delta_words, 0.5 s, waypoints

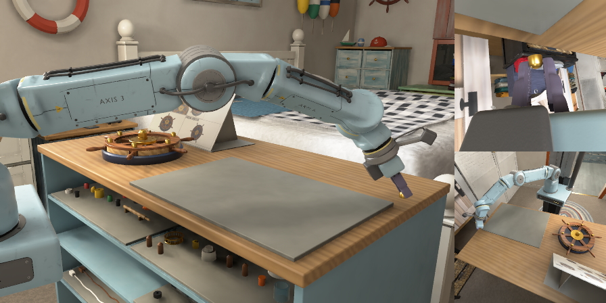R 374 290 801, 57 82 -3, 4 1 100, 15. Base. Camera 332, 0 25 97, 100 -1 0

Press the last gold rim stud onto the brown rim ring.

R left 130 up 56 away 107 tipaway 0 close 15 B500500500
